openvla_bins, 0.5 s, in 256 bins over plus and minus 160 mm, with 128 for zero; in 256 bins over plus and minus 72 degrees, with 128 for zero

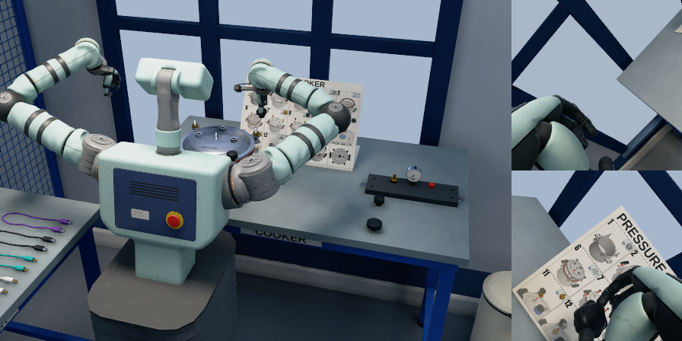R 21 -196 1982, 2 86 52, 13 -52 85, 19, tips 14 17 91, 14 59 92, 5 38 53. L -477 -258 1986, 1 85 52, -28 50 -82, 18, tips 14 -18 91, 14 -60 92, 5 -37 63. Base. Camera 1924, -1 -85 -52

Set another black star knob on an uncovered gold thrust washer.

33 132 131 128 128 128 11 128 128 128 128 128 128 128 128 128 128 128 128 128 128 128 55 128 128 128 128 128 128 128 128 128 128 128 128
